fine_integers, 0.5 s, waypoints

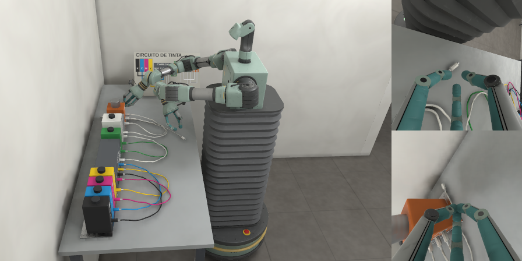R 676 -305 74, 70 14 -70, -69 -13 -72, 0, tips 0 -6 147, 6 4 147, -6 4 147. L 353 -47 68, -42 49 -77, -50 58 64, 24, tips 0 20 147, 17 -10 147, -17 -10 146. Base. Camera 462 1625 1181, -10 -82 -56, -99 9 4
67641,-30540,7436,-18878,15538,-6486,0,0,-620,14738,618,369,14740,-553,372,14727,35258,-4707,6818,9488,-25815,-9403,2355,0,1951,14662,1707,-971,14667,-1738,-1024,14636,0,0,0

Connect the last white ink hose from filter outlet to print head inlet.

71512,-25272,3008,-19544,12257,-5931,8,0,393,14181,-668,-365,13976,643,-376,13947,35259,-4712,6816,9489,-25812,-9402,2347,0,1956,14622,1754,-1040,14667,-1774,-1064,14682,5,2,0
